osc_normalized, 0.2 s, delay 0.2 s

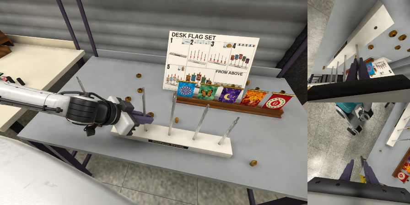R 300 -361 338, 0 1 -100, 87 50 0, 38. L 426 188 106, 61 -36 -71, 51 86 0, 9. Base. Head 25 48. Camera 141 33 558, 61 28 -74, 42 -91 0

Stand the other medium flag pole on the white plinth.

[0.000, 0.000, 0.000, 0.000, 0.000, 0.000, 0.40, -0.009, 0.001, -0.003, 0.000, 0.000, 0.000, 1.00, 0.000, 0.000, 0.000, 0.000, 0.000]
